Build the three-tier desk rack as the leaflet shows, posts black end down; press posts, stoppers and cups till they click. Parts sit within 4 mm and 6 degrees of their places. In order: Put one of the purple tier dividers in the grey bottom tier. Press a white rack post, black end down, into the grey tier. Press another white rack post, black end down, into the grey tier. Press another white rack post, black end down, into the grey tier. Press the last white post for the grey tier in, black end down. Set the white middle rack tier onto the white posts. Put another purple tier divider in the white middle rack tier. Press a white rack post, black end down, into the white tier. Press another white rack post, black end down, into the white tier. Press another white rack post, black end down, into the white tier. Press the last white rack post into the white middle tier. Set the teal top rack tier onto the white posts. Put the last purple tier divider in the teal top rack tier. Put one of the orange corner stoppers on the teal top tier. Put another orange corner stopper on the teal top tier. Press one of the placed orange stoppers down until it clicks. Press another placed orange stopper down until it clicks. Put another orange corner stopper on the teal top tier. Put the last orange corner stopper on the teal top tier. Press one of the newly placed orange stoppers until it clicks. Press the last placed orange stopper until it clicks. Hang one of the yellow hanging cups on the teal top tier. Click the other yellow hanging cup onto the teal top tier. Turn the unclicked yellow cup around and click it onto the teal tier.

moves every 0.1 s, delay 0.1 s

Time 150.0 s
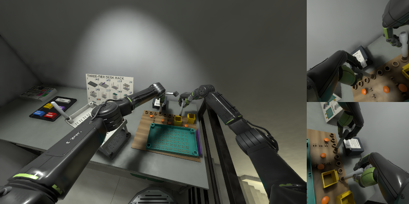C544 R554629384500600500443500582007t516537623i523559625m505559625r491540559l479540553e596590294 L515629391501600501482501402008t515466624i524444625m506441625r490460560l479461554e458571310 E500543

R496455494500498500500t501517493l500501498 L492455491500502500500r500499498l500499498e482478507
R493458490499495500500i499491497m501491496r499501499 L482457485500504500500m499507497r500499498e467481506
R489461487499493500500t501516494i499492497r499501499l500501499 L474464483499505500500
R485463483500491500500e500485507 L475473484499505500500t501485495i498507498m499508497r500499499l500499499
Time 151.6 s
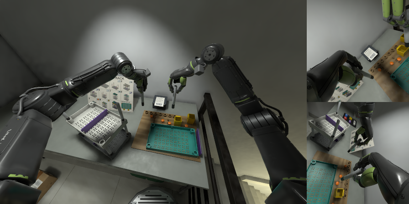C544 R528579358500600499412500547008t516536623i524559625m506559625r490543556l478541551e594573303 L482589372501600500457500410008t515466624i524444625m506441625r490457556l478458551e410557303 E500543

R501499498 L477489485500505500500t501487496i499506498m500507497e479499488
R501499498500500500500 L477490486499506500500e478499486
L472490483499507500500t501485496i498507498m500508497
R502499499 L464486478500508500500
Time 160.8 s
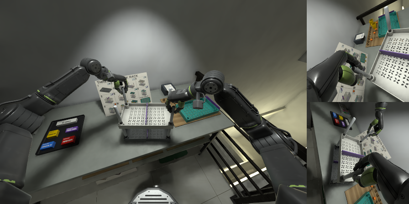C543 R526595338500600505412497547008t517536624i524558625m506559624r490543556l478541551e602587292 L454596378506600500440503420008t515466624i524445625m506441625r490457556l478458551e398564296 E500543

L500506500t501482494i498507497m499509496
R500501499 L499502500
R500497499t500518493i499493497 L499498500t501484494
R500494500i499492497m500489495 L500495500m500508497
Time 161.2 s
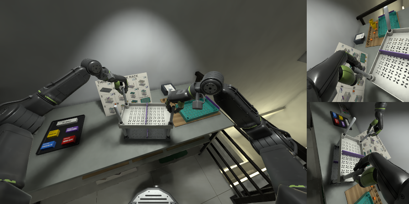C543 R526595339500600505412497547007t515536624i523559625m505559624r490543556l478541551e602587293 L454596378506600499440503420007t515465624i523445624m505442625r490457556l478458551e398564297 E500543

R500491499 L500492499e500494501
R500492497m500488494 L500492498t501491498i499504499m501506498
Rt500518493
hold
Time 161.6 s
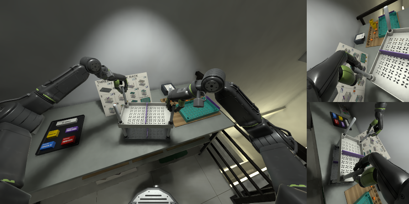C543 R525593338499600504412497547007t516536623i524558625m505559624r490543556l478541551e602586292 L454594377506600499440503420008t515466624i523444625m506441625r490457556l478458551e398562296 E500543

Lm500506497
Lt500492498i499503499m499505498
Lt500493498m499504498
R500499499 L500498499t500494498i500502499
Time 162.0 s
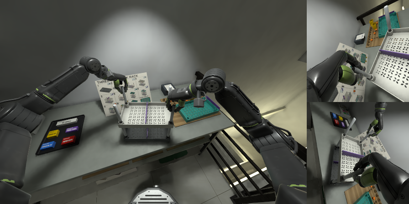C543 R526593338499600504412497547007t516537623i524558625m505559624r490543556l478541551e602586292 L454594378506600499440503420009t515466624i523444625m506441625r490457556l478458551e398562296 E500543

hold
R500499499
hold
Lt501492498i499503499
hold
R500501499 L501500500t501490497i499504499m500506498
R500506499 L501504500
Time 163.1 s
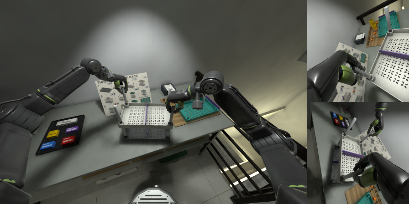C543 R525595338499600505412497547007t516536623i524558625m505559624r490543556l478541551e602587292 L454596378506600500440503420008t515466624i524445625m505441625r490457556l478458551e398563296 E500543

Lt500494498i499502499m501504499
Rt499509497i499496499m501494498 Lt500497499i500501499m500502499
Rt500499500i500499500m500499500 Lt500499500i501500500m499500500
Rt500498500i500502500m500502500 Lt500502500i500498500m499498500
Rt500496500i500504500m499504500 Lt500504500i500496500m500496500
Rt499489500i501511500m500511500r500499502l500499502 Lt500510500i501488500m500489500r500501502l500501501
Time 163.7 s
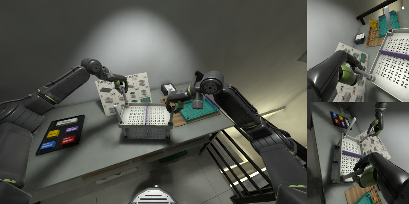C543 R525596338499600505412497547012t516533624i524561625m505561624r490543556l478541551e602587292 L454596378506600499440503420013t515468624i524442625m505439625r490457556l478458551e398563296 E500543

Rt499487500i500513500m501513500r500497503l501497503 Lt500511500i500484500m501488500r500502506l501503503
Rt500491500i500509500m501508500r500498506l500498505 Lt500508500i499488501m501492500r500501504l501502505
Rm501503501r500499504l500499503 Li499495501r500501503
Rt500499501l500500502 Lr500501505l500500502
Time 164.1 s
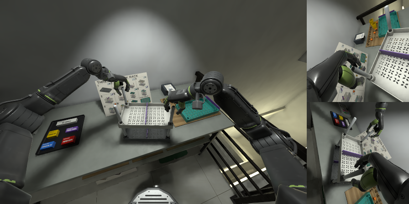C543 R525596338499600505412497547035t515522624i524572625m506572625r490540561l478539556e602587292 L454596378506600499440503420036t514479625i524427626m506428625r490459560l479461555e398563296 E500543

R500499499r500500502l501500502 Lt501500500l500500502
R500497499r500500502 L500496499r500500504
R500492499r500500502l501500502 L500491499l500500502
R500484499r500500502l500500502 L501484499
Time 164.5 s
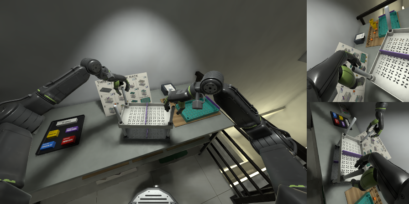C543 R525594338499600505412497547036t515521625i524572625m506572626r490540564l479539558e602586292 L454595378506600499440503420036t515479624i524428626m506428625r490460565l478461557e398563296 E500543

R500476500r500500502 L501476499l500500502
R500473501500502500500r500500502 L503473498500499500500
R502475503500506500500 L506475495500497501500
R504479505499510500500 L509479490500495501500
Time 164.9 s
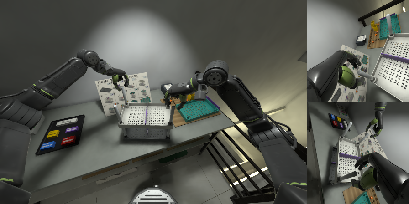C543 R525584339499600505414497551036t515521625i524572625m506572626r490540566l478539559e601581296 L455585378505600500442503419036t515479624i524428626m506428625r490460566l478461559e399558297 E500543

R506484507499514500500 L512484486500494501500
R507488508499517500500 L513488485500493501500
R507490509499518500500 L514490485500492501500
R507491510499518501500 L515491485500491501500e501492502
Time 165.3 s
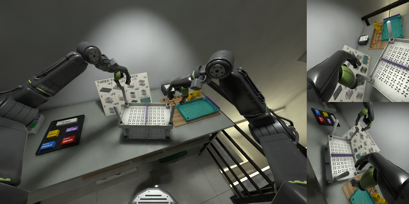C543 R528579344500600503428498570036t515521625i524572625m506572626r490540566l478539559e600577298 L461579372504600500451502413036t515479624i524428626m506428625r490460566l478461559e398555297 E500543

R507492509499517501500 L516492485500491501500e505490504
R508494509499517500500 L516493485500492502500
R508494509499518500500 L516494485499492501500
R508495509499517500500 L515495486499492501500
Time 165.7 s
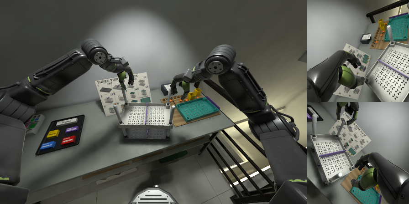C543 R531576348500600500450499586036t515521625i524572625m506572626r490540566l478539559e599574300 L468576366502600500463501407036t515479624i524428626m506428625r490460566l478461559e400552298 E500543

R507495508499516500500 L514495487500493501500
R505496506500514500500 L512495488500494501500
R503497504500509500500 L509496490500496501500
R502498502500505500500 L505498494500498501500
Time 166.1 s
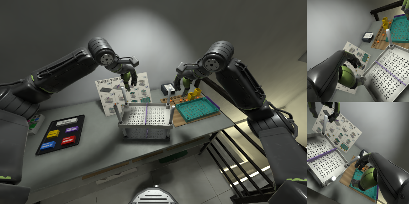C543 R534575352499600499468500595036t515521625i524572625m506572626r490540566l478539559e597572301 L473575361501600500471500404036t515479624i524428626m506428625r490460566l478461559e402550300 E500543

L501499497
hold
hold
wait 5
B500498501
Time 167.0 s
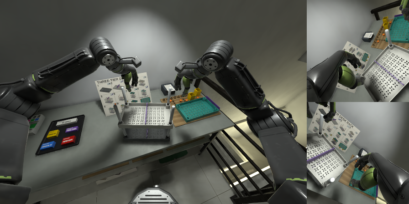C543 R534575352499600500469500595036t515521625i524572625m506572626r490540566l478539559e597572301 L473575361500600500472500404036t515479624i524428626m506428625r490460566l478461559e403550300 E500543

B501494502
B502488504
R502500499500500500500 L502499499 B503481506
B503474508
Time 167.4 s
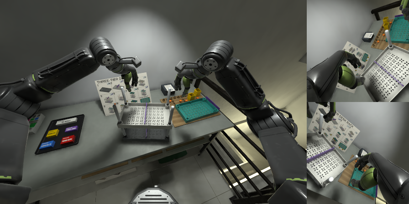C543 R534575352500600500469500595036t515521625i524572625m506572626r490540566l478539559e599572302 L473575361501600500472500404036t515479624i524428626m506428625r490460566l478461559e404550300 E500543

B504468510
B506462512
B507457514
B507452515
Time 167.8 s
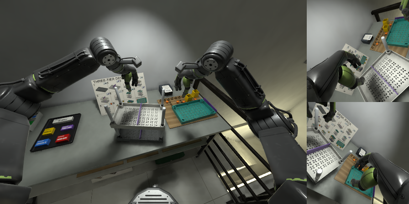C543 R534575352500600500469500595036t515521625i524572625m506572626r490540566l478539559e598572302 L473575361500600500472500404036t515479624i524428626m506428625r490460566l478461559e403550301 E500543

B507448516
B508444518
R502498498 B509441519
B509439520
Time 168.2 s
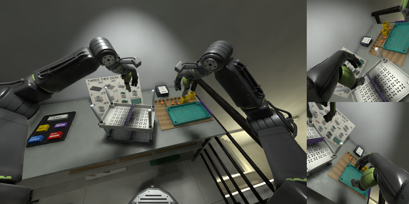C543 R534575352500600500469500595036t515521625i524572625m506572626r490540566l478539559e598572302 L473575361500600500472500404036t515479624i524428626m506428625r490460566l478461559e403550300 E500543

B510437520
B510435520
B510434521
B510435521
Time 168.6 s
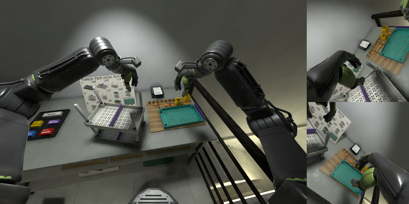C543 R534575352500600500469500595036t515521625i524572625m506572626r490540566l478539559e597572302 L473575361500600500472500404036t515479624i524428626m506428625r490460566l478461559e403550300 E500543

B510436520
B509438520
B509440519
B509443518
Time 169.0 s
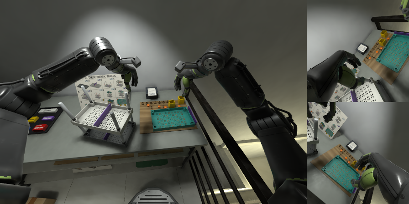C543 R534575352499600500469500595036t515521625i524572625m506572626r490540566l478539559e597572302 L473575361500600500472500404036t515479624i524428626m506428625r490460566l478461559e402550300 E500543

B508446517
B507450516
B507455515
B506460513
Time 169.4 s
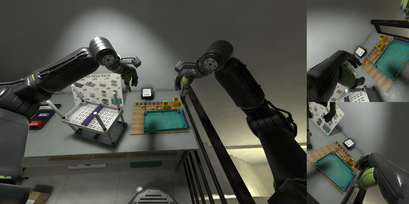C543 R534575352499600500469500595036t515521625i524572625m506572626r490540566l478539559e596572302 L473575361500600500472500404036t515479624i524428626m506428625r490460566l478461559e402550300 E500543

B505465511
B504471509
B503478507
B502484505
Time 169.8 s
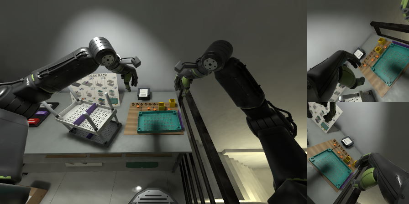C543 R533575352499600499469500595036t515521625i524572625m506572626r490540566l478539559e596572301 L472575361500600500472500404036t515479624i524428626m506428625r490460566l478461559e401550300 E500543

B501490503
hold
hold
R498506499500501500500t500503500i499499501m500497500 L499502505500498500500t500497500i500504500m500503500
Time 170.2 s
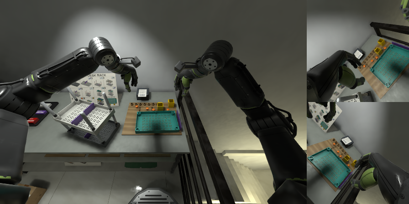C543 R533575352499600500469500595036t515521625i524572625m506572626r490540566l478539559e596572302 L472575361500600500472500404036t515479624i524428626m506428625r490460566l478461559e402550300 E500543

R499515499500502500500t500506500i499496501m500495500 L502507513500495500500t500495500i500506500m500505500
R500529499500503500500m500495500 L507514524500492500500t500495500m500505500
R500540499500504500500t500501500m500499500 L510519533500489500500i500503499m500502499
R501548499500505500500t500506499i500496499m500497499r500500499 L512523540501487500500t500490497i499506498m500505498r500500499l501500499
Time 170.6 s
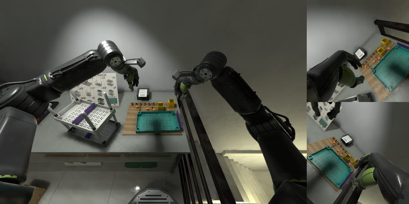C543 R533587352500600499474501596026t515527625i523569626m506567626r490540566l478539559e598579299 L475581371500600499483499401025t515474624i524434626m506433625r490460566l478461559e410552304 E500543

R501551499501506500500t500501499i500498499m500499499r500501500 L511526542501486500500t500497499i500502499m500502499r499500500l501500500
R500552498501506500500t500506499i500496499m500497499r500500499 L509529538501487500500t500493498i500503499m500504499r500500499l500500499
R499550497500505500500t500498500i500499500m500500501r500500501 L507533532501489500500t501491498i500504499m500504499r500500497l500500497
R499546498500505500500m500500501 L504540522501492500500t501492498l501500497e523516506
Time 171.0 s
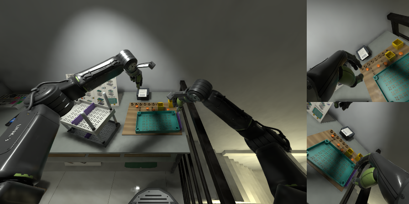C543 R533609352499600500482500598020t515530624i523565625m506565625r490540566l478539559e600590291 L479594388500600499502499400012t516465622i523438624m506437624r490460564l479461558e424557310 E500543

R499542499500505500500 L502546513t499507502i500496501m500497501r500500502l500500502e514520502
R499539499500504500500 L501549508m500495502r500500502l500500502e510524500
R499538500501504500500 L501551505m500496502r500500502e510526499
R500538499501504499500 L501552504i500498501r500500501l500500501e511525498
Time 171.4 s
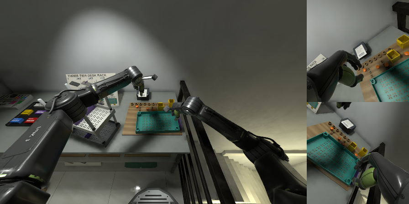C543 R533628352499600500488500599023t515528624i523565625m506566626r490540566l478539559e600598286 L480616393500600500505500400021t515471624i523435625m506434625r490460565l479461559e429566311 E500543

R500537498500504500500 L502553503e513525497
R499536497500504500500 L500552502e514525497
R499535497500504500500 L499551501501499500500e516525496
R499530498 L500545500e517522495
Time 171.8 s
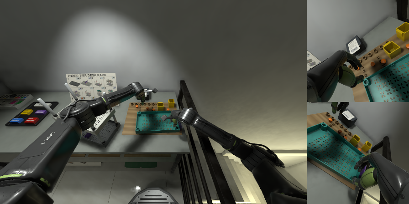C543 R533644351500600499494501600023t515527624i523565625m506566626r490540566l478539559e598604282 L480639394500600500505500400023t515472624i523434626m506434625r490460566l478461560e434577309 E500543

R499523499501501500500 L502538499e519519496
R499515500 L501527499e515513497
R499509499 L500516499
R499504499 L500506499
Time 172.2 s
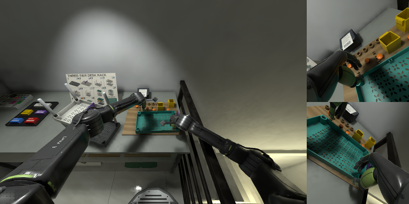C543 R533652352499600500495500600023t515527624i523565625m506566626r490540566l478539559e596607280 L481652395500600500505500400023t515472624i523434626m506434625r490460566l478461560e440583308 E500543

hold
hold
R500498499
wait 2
R499502500 L499502499
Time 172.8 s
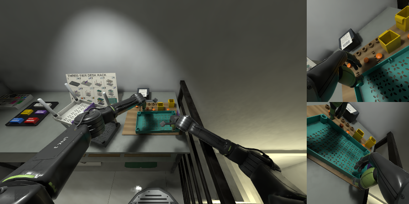C543 R533652352500600500495500600023t515527624i523565625m506566626r490540566l478539559e596607279 L481653395500600500505500400023t515472624i523434626m506434625r490460566l478461560e440583308 E500543

R499505500 L500506500
R499510499 L501511500
R500514500500501500500 L501514500
R500516500 L500516500
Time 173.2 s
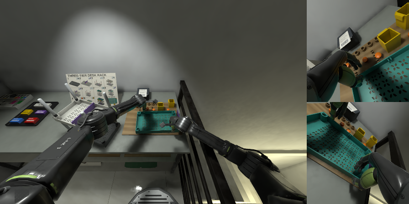C543 R533657352500600500496500600023t515527624i523565625m506566626r490540566l478539559e595608279 L481657395500600500505500400023t515472624i523434626m506434625r490460566l478461560e445585307 E500543

R499515499 L499515499
R499511498e498501501 L499510499
R499506499e499499502 L499505499
L500502498
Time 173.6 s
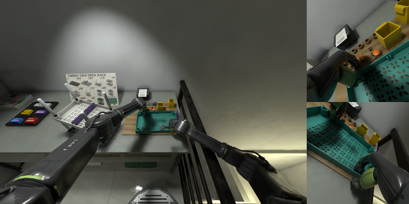C543 R533662352500600500496500600023t515527624i523565625m506566626r490540566l478539559e594609278 L481663396500600500505500400023t515472624i523434626m506434625r490460566l478461560e450587306 E500543

hold
hold
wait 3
L499497498
hold
